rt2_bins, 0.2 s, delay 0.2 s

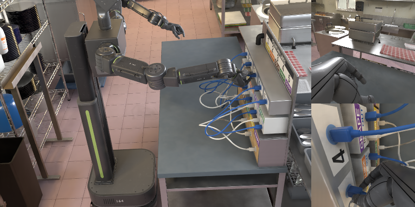R 750 -300 311, 73 68 -4, -3 -3 -100, 6, tips 16 27 105, 13 53 106, 6 38 52, -8 36 47, -18 35 42. L 446 364 243, 45 -54 -71, -76 -65 1, 15, tips 13 -20 104, 13 -59 105, 5 -36 63, -8 -34 55, -18 -33 50. Base. Camera 430 -1791 1178, -7 83 -55, 100 3 -9

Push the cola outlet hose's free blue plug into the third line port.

0 128 128 128 128 128 128 212 127 124 127 128 131 127 128 128 130 128 128 128 128 128 129 128 128 128 128 128 128 210 128 128 128 128 128 128 128 128 128 128 128 128 128 128 128 128 128 128
